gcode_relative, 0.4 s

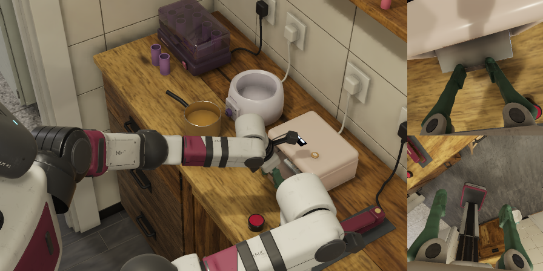R 510 92 372, 0 0 -100, 0 -100 0, 100. L 410 621 33, 26 26 -93, 71 -70 0, 39. Camera 521 -516 1305, -17 69 -71, 97 24 -1

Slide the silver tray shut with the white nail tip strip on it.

T1 G91 G1 X0.0 Y0.1 Z0.0
T2 G91 G1 X7.2 Y7.3 Z0.0 A0.0 B0.0 C0.0 S29.9
